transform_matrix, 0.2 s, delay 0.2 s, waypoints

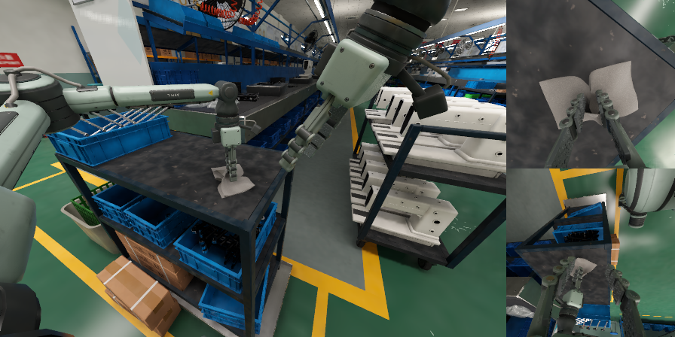R 430 78 1046, 14 39 -91, -94 33 0, 61. L 540 302 882, 0 0 -100, -70 -71 0, 22. Camera 149 38 1175, 78 37 -51, 43 -90 0
right matrix: -0.301 -0.943 0.140 0.430 -0.858 0.331 0.393 0.078 -0.417 -0.002 -0.909 1.046; gripper: 0.061
left matrix: 0.710 -0.704 0.003 0.540 -0.704 -0.710 0.000 0.302 0.002 -0.002 -1.000 0.882; gripper: 0.022

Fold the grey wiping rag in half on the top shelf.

right matrix: -0.302 -0.943 0.138 0.431 -0.857 0.332 0.394 0.078 -0.418 0.001 -0.909 1.046
left matrix: 0.709 -0.705 0.000 0.540 -0.705 -0.709 0.002 0.302 -0.002 -0.001 -1.000 0.878; gripper: 0.007
